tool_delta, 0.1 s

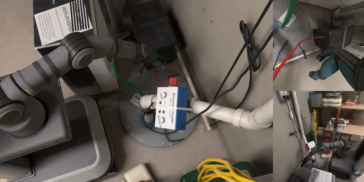R 34 1118 530, 75 61 -26, -23 61 76, 44, tips 13 11 104, 18 67 105, 3 68 105. Camera 1455, -8 94 34, 100 9 0

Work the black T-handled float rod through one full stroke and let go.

R513516516500500500501t500500500i500501500
